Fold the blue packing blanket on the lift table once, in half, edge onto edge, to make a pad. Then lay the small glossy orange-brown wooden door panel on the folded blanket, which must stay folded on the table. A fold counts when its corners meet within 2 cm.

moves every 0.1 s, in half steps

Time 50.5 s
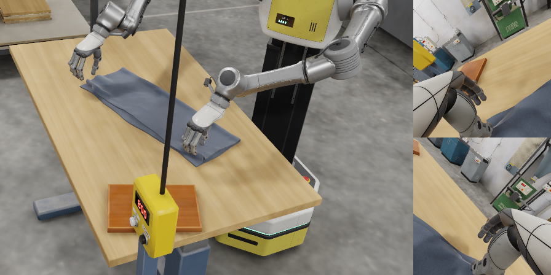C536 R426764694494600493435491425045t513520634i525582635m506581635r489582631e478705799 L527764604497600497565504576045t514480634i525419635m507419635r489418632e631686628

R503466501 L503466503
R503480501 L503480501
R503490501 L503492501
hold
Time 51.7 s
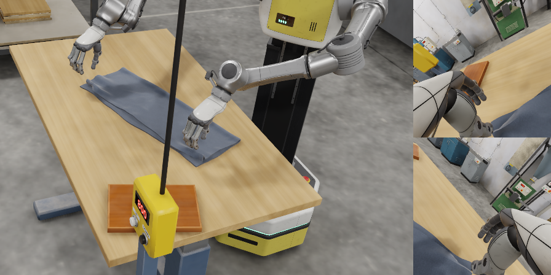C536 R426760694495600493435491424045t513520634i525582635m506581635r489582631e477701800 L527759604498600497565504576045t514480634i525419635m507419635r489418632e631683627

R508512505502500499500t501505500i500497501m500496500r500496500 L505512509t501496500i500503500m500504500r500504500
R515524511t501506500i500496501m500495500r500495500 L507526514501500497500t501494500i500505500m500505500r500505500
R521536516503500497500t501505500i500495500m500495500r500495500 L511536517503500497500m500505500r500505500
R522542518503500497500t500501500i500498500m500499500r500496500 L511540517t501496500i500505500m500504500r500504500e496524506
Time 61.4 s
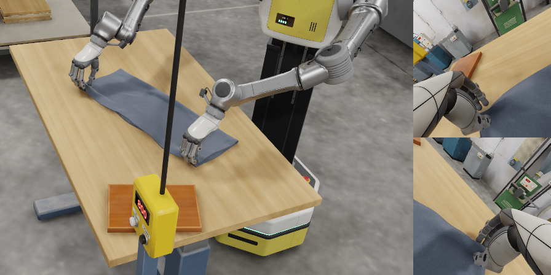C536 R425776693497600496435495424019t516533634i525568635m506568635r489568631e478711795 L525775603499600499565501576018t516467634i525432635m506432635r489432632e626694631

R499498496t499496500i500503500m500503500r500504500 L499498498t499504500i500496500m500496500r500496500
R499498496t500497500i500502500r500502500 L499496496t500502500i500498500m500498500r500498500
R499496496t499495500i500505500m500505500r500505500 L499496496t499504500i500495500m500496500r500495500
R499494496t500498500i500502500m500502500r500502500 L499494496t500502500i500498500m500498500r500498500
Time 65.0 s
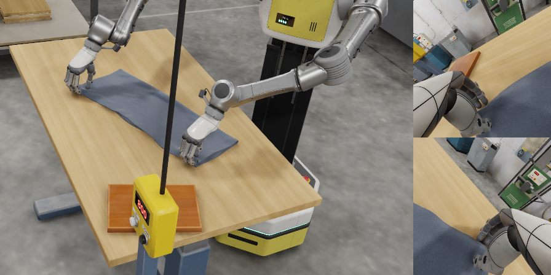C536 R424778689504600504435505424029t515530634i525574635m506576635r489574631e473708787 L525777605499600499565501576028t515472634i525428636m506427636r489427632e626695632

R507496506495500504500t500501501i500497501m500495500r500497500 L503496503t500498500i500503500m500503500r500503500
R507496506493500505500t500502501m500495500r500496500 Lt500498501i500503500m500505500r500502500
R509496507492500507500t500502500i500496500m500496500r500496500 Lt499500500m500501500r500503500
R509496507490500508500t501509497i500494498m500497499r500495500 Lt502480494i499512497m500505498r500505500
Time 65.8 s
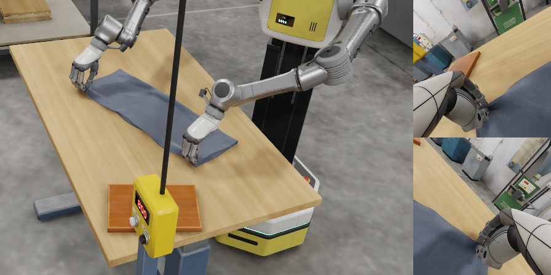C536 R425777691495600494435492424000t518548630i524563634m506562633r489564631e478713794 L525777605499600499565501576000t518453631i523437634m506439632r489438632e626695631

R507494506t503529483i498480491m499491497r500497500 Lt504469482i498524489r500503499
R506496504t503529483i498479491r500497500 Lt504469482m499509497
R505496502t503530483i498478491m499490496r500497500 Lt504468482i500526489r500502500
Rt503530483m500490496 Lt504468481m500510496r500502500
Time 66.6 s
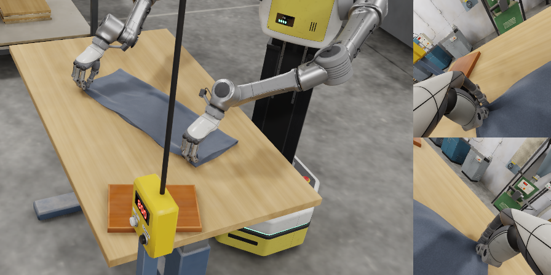C536 R426777692494600493435491424000t519550631i520565636m505559634r489557631e479713795 L525777605499600499565501576000t518453631i526438636m506440634r489443631e626695631

Rt504532481m501489495r500499500 Lt504466480r500502500
Rt504532480m500488494r500498500 Lt504465480i495527487m499512495
Rt504532480i495473487 Lt504465480
Rt504532480 Lt505465479i495528487
Rt504532480 Lt505464478i495528486m499513494r500501500
Rt504532480m499487494 Lt505464478
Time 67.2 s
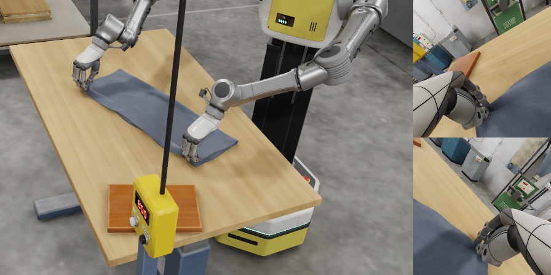C536 R426777692494600493435491424000t519550631i526563636m506560634r489555631e479713795 L525777605499600499565501576000t518453632i525438636m506440634r489445631e626695631

Rt504532480 Lt505464478i495528486m500513494
R503490503t504532480 L505488502t505464478
R505476507t504533480 L507474502t505464478
R509464512t504533480 L510464505t505464478i495529486e501470491
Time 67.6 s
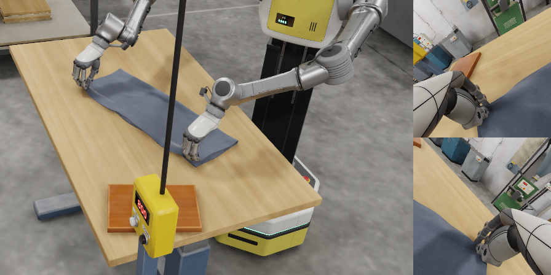C536 R426775692494600493435491424000t519550631i526563636m505559634r489555631e479712796 L525775605499600499565501576000t518453632i525438636m506441635r489446631e627693631

R511460513t504533480 L512462508t505464478
R512464515t504533480 L513464512t505464478
R511468513t504533480 L511468513t505463478r500501500
R510478509t504533480 L510478509t505463478
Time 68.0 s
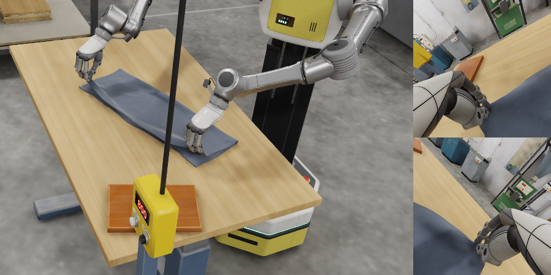C536 R428768695494600493435491424000t519550631i526563636m505559634r489555631e479707800 L527768607499600499565502576000t518453632i525438636m506441635r489446631e630687628

Rt504533480i494473487 Lt505463478m500513494
Rt504533480 Lt505463478
R502496499t504533480 Lt505463478
Rt504533480 Lt505463478
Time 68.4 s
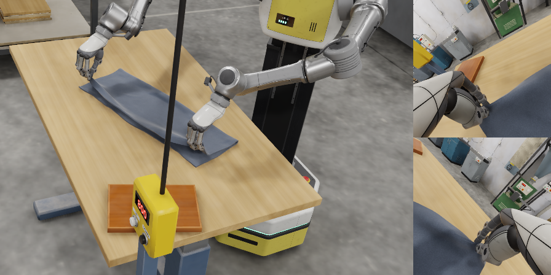C536 R429767695494600493435491424000t519550631i526563636m505559635r489555631e479706800 L528767607499600499565501576000t518453632i525438636m506441635r489447631e630686628

Rt504533480 Lt505463477
Rt504533480r500499500 Lt505463477
R503496503t504533480 L503496503t505463477
R507486508t504533480e498484505 L509486507t505463477
R514472516t504533480i494472487 L516474515t505463477
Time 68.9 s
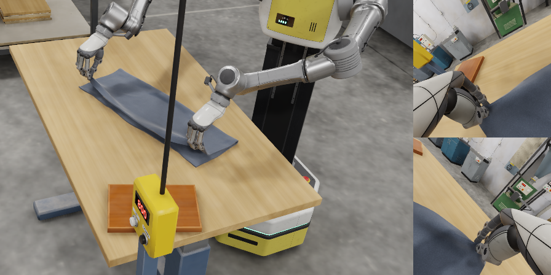C536 R429766695494600493435491424000t519551631i526563636m505560635r489554631e479705801 L528766608500600499565501576000t518452632i525438637m506441635r489447631e631686628

R523458528t504533479 L524458525t505463477
R530446534t504533479 L531446531t505463477
R534440541t504533479 L538440539t505463477e527452486
R538438545t504533479 L542440544t505463477
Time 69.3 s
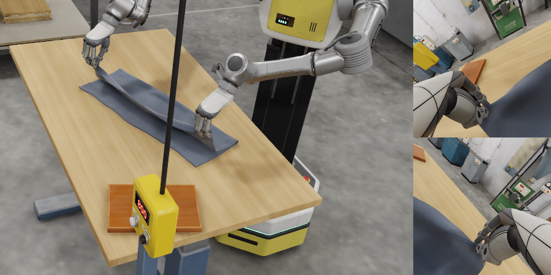C536 R434756702494600493435491424000t519550631i526563636m505559635r489554631e481697809 L534756614499600498565502576000t518452632i525438637m506441635r489447631e637678624

R544442550t504533479 L546440549t505463477
R547444553t504533479 L547442551t505463477
R548448555t504533479 L547448553t505463477
R549454556t504533479e546510549 L551454556t505463477e526460495
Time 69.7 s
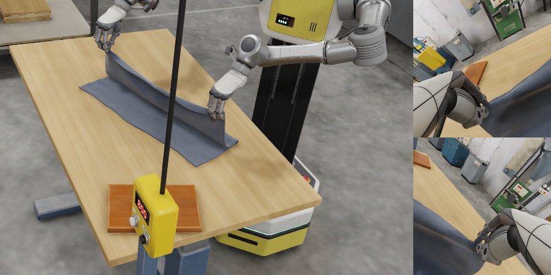C536 R443744712494600493435491424000t519550631i526563636m505559635r489554631e489692821 L543744624499600498565502576000t518452632i525438637m506441635r489447631e645670622

R552464560t504533479e559544549 L555464561t505463477e525464497
R555474563t504533479m501487494e566562546 L555474563t505463477
R559488566t504533479e571558542 L556488564t505463477
R558500564t504533479e577556540 L558500564t505463477
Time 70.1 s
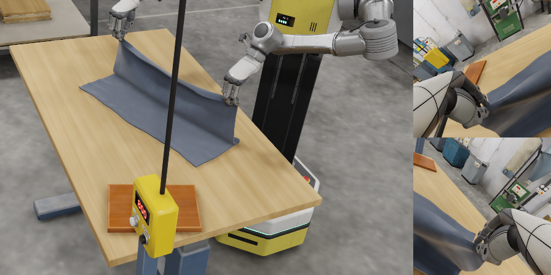C536 R454739725494600493435490424000t519550631i526563636m507559635r489554631e503703831 L554739637499600498565502576000t518452632i525438637m506441635r489447631e650665621

R551512556t504534479m499486493e570542534 L551512556t505463477
R538522545t504534479e543448546 L540522545t505463477
R530526534t504534479e515376546 L532526533t505463477
R524524525t504534479e506400528 L525522527t505463477
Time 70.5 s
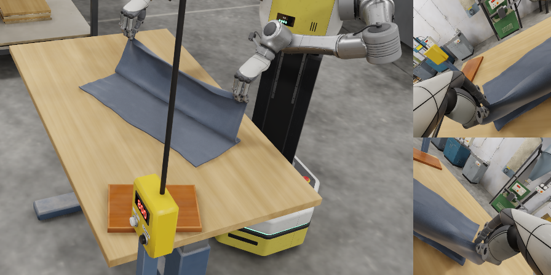C536 R462743735494600493435491425000t519550631i526563636m507559635r489554631e513695840 L562742647499600499565502576000t518452632i525438637m506441635r489447631e653668620

R510514509499500498500t504534479e502476506 L510514509501500497500t505463477
R491504486t504534479e486530486 L489506487t505463477
R470500466t504534479e466556466 L470500466t505463477
R458500452t504534479e451570448 L458502452t505463477
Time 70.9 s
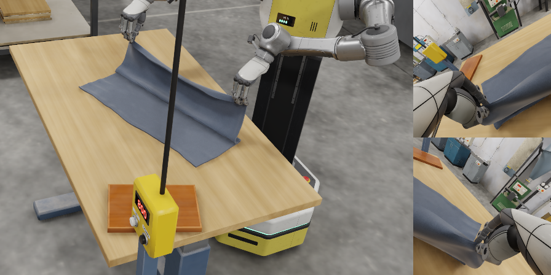C536 R461745733495600493435491425000t519551631i526563636m507559635r489554631e511697838 L561745645500600499565501576000t518452632i525438637m506441635r489447631e651669620

R453504443t504534479e444562442 L451504444t505463477
R450508442t504534479 L450510440t505463477
R451516444t504534479i494471486 L450516442t505463477
R453522443t504534479 L453522443t505463477
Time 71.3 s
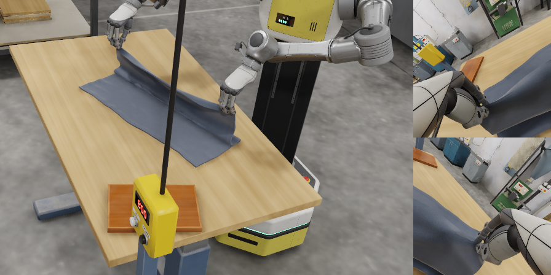C536 R451747722495600493435492424000t519551631i526563636m507559635r489554631e499706827 L551747634501600499565500576000t518452632i525438637m506441635r489447631e647671621

R454528447t504534479 L454528447t505463477
R458532450t504534478 L458534450t505463477
R462538455t504534478 L461540453t505463477e467534510
R463544458t504534479 L464544456t505463477e468534512
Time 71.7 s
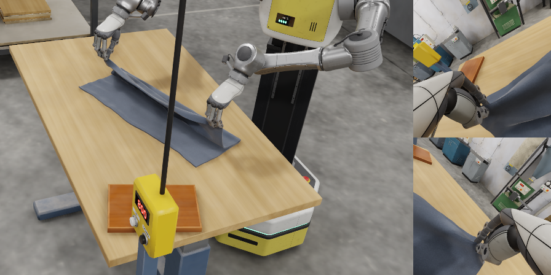C536 R441755709495600494435492424000t519550631i526563636m507559635r489554631e490710815 L540755621501600500565500576000t518452632i525438636m506441635r489447631e641677623

R467546463t504534479 L468546461t505463477e471534513
R472544466t504534478 L472546466t505463477e473538514
R475546469t504534478 L475548469t505463477e471542515
R479544472t504534479 L477546472t505463477e474540516
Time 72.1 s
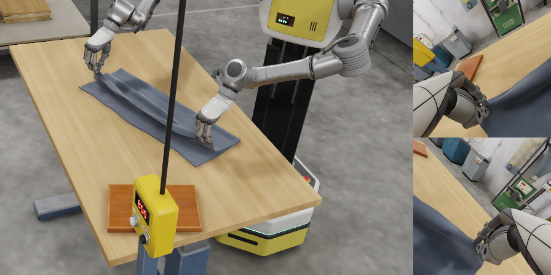C536 R434765701495600494435492424000t519550631i526563636m506559635r489554631e486716806 L533765613501600500565500576000t518452632i525438636m506441635r489447631e635684626

R481542477t504534479 L481542477t505463477e474538516
R485536482t504534478 L487536481t505463477e478534515
R491530488t504534478 L491530486t505463477e483530513
R495522491t504534479 L495524491t505463477e489524511
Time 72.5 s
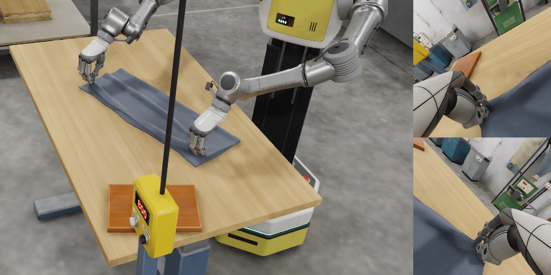C536 R430773697495600494435492424000t519550631i526563636m506559635r489554631e485721801 L530773609501600500565500576000t518452632i525438636m506441635r489447631e631690628

R499514496t504534479 L497514497t505463477e488516509
Rt504534478 L500506500t505463477e496508506
R503500501t504534478 L503500501t505463477e497504503
Rt504534479 Lt505463477
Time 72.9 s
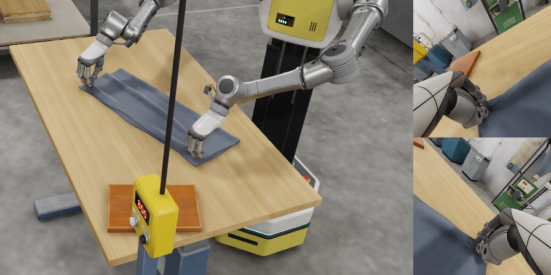C536 R429775696495600493435492425000t519550631i526563636m506559635r489554631e486722799 L529775608500600499565500576000t518452632i525438636m506441635r489447631e630692629

Rt504534479 Lt505463477
R500498500t504534478 L502498499t505463477
R497498497t504534478 L499500496t505463477
R496500495t504534479 L497502497t505463477
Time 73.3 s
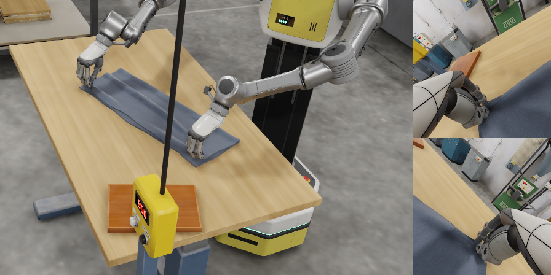C536 R429775696495600493435491425000t519550631i526563636m507559635r489554631e485723799 L528775607500600499565501576000t518452632i525438636m506441635r489447631e629692629

R499502496t504534479 L497502499t505463477
R499502498t503529483i494475488m499488494r500501500 L499502498t504468482i495526488m499511495r500499500
Rt501514494i496483494m500493497r500503500 Lt501482492i497517493m500507497r500497500
R502496499t498494501i497496498m500502499r500508500 L502498499t499503501i499503498m501499500r500491500
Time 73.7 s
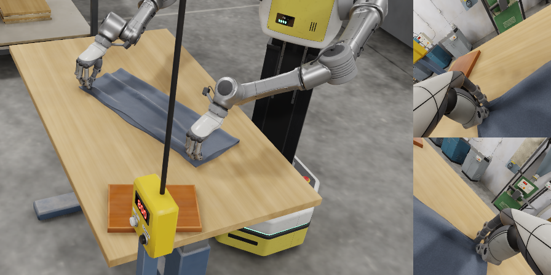C536 R428776695495600493435492425000t519550632i527563636m506559635r489556631e485723798 L528776607500600499565500576000t518453633i526438637m506441635r489445631e629693630

R501496497t498487503i497501499m500504500 L501496497t498509502i499498499m501496500r500494500
R499496496t498488503i498499499r500505500 L499498496t498509502i499500499r500494500
R497498497t498490502i499501500m500502501r500503500 L497498497t499508501i500499499m500498500
R497496497i500503500m500503500r500504500 L497498497i500498500m500498500r500496500
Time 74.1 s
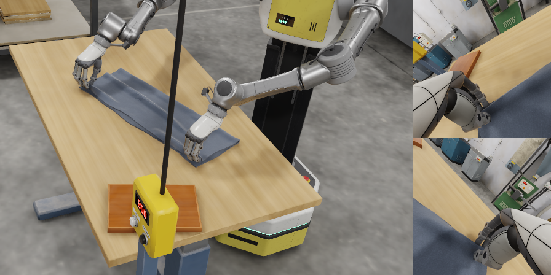C536 R427776694495600493435492424011t516536635i524563635m506563635r489563631e485723797 L527776606500600499565500576010t516463634i525437635m507437635r489437631e628693630

R499496496t500498500i500504500m500503500r500504500 L499494496m500498500r500497500
R499492496m500503500 L499492496t500502500i500497500m500497500r500496500
R499488496t500500499i500502500 L499488498i500497500
R499480498t500498500i500502500m500503500r500503500 L499480498t500502500i500497500m500497500r500497500
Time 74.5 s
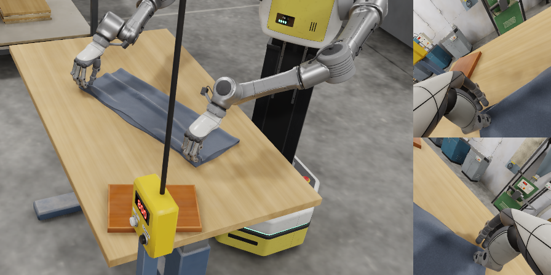C536 R426775693495600493435492424016t516535634i525567635m506567635r489567631e484722796 L526775605500600499565500576016t516466634i525433635m507434635r489433631e627692630

R500468500t499494500i500506500m500506500r500506500 L502468499t499505500i500494500m500494500r500494500
R506454504t499491500i500508500m500508500r500509500 L506456504t499508500i500492500m500491500r500492500
R513442512t498490500i500510500m500510500r500510500 L513444512t498510500i500490500m500490500r500490500e508460488
R522442524t499491500i500509500m500509500r500509500 L522442524t498509500i500491500m500491500r500491500e516456486
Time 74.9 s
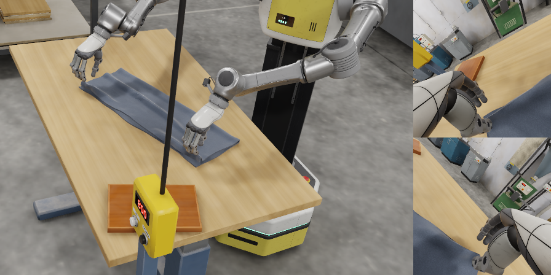C536 R428765694494600493435491425036t514525634i525577635m506577635r489578631e482718798 L527765606500600499565501576036t514475634i525423635m507423635r489423631e629686628

R530446534 L530446534e524458485
R533462537 L533462537e523470487
R529478532 L530476534e520484490
R520490520 L521490522e513492495
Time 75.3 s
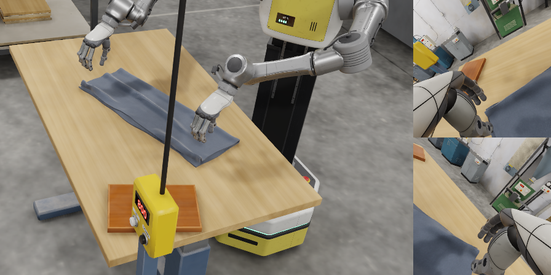C536 R433759701494600493435491425044t514521634i525581635m506581635r489582631e485713806 L533758613500600499565501576044t514479634i525419635m507419635r489419631e635680625

R510496509
hold
hold
L503500501t501497500
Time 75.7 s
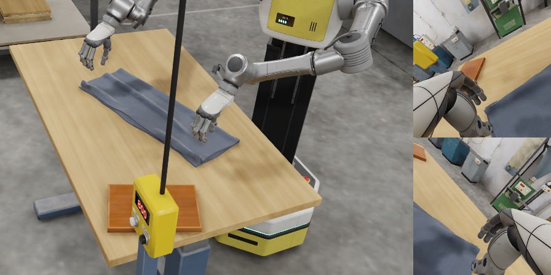C536 R434759702495600493435491424044t514521634i525581635m506581635r489582631e486713807 L533758614500600499565501576044t514479634i525419635m507419635r489419631e636679625

L496510495t501494500i500503500m500504500r500504500
L488526485t501494500i500504500m500505500r500505500
L482538479i500504500m500505500r500505500
L479542478i500504500m500504500r500504500
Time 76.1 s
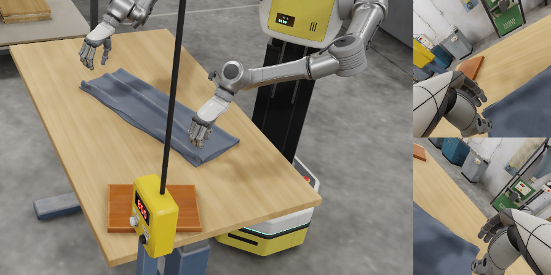C536 R434759702495600493435491425044t514521634i525581635m506581635r489582631e486713807 L530765610501600499565500576033t515473634i525423635m507424635r489424631e633683626

R503498501 L482542481t500496499i500501500m500501500
L488540485499500503500t501489497i499505499m500502499e478532515
L495536493t500501500i500502500m500501500
L501530497t499504501
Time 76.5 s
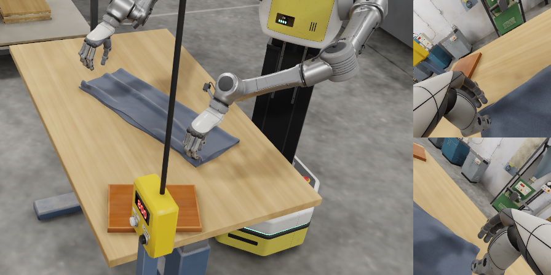C536 R434759702495600493435491425044t514521634i525581635m506581635r489582631e486713807 L528773607500600499565500576026t515469633i525427635m507426635r489426631e629690629

L502526499
L501522502
hold
L503502501
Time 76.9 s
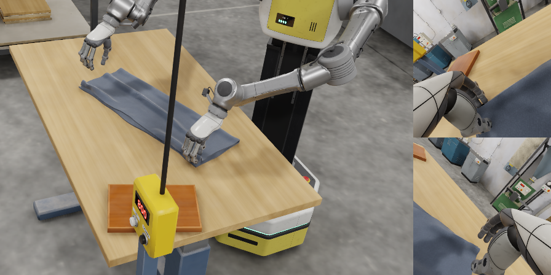C536 R434759702495600493435491425044t514521634i525581635m506581635r489582631e486713807 L527777607500600499565501576029t515472634i525427635m507426635r489426631e628694630

hold
Lt500498500i500501500m500502500r500501500
Lt500497499m500501500r500504500
Lt501489497i499505499m500503499r500506500
Lt500499500i500502500m500501500r500501500
Lt500495499i500502499m500502499r500502500
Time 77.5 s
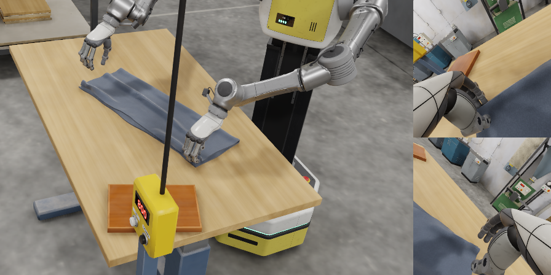C536 R434759702495600493435491424044t514521634i525581635m506581635r489582631e486713807 L528777607500600499565501576020t516465633i524430635m507429635r489430631e629694630

Lt499504502i501499501m500500501r500501500
L503496501t499501500i500499500
Lt501487496i499507498m500504499r500503500
Lt500499500i500501500m500502500r500501500
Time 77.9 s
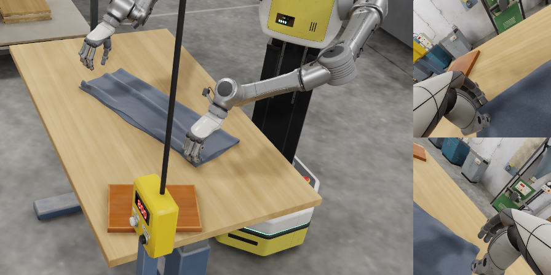C536 R434759702495600493435491424044t514521634i525581635m506581635r489582631e485713807 L528777607500600499565501576012t517460632i524433634m507431635r489433631e629694630

Lt500501501i500501501m500504500r500501500
Li501500501
Lt501489496i499506498m500504498r500503500
Lt503472489i498515495m499508497r500504500
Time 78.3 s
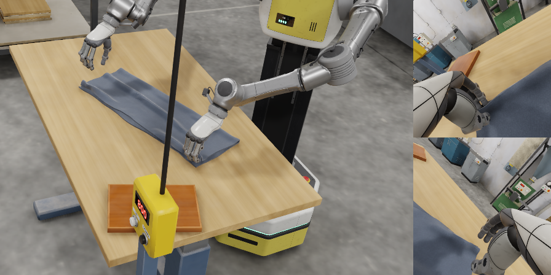C536 R434759702495600493435491424044t514521634i525581635m506581635r489582631e485713807 L528777607500600499565501576006t517458631i524436634m507435634r489435631e629694630

Lt505461480i497521491m499511495
L503496501t504468482
Lt504468482i498520492m500508497r500502500
L503496501t504468481i498521491m500509496r500502500
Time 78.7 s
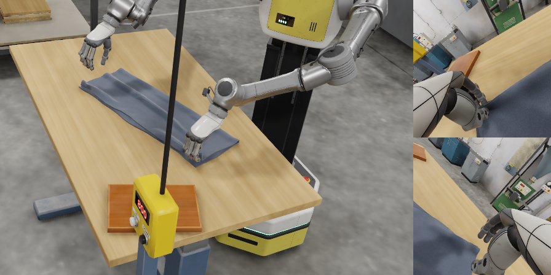C536 R434759702495600493435491424044t514521634i525581635m506581635r489582631e486713807 L528777607500600499565501576000t518453631i524436634m506439633r489438631e629694630

Lt504468481i498522490m500510496r500503500
Lt504467481i498523490r500503500
Lt504468481
Lt504467481i490519492m499511496r500502500
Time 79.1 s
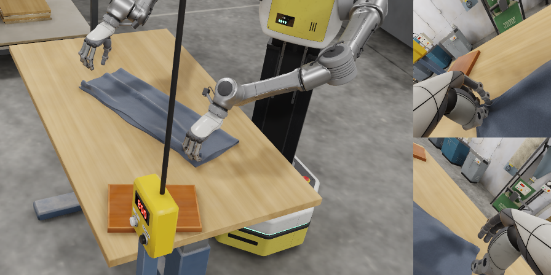C536 R434759702495600493435491424044t514521634i525581635m506581635r489582631e486713807 L528777607500600499565501576000t519451631i533440633m506439634r489441631e629694630

Lt504467480m499512495r500502500
Lt504467480i489519492
Lt504467480i489522490m500513494r500502500
Lt504468480
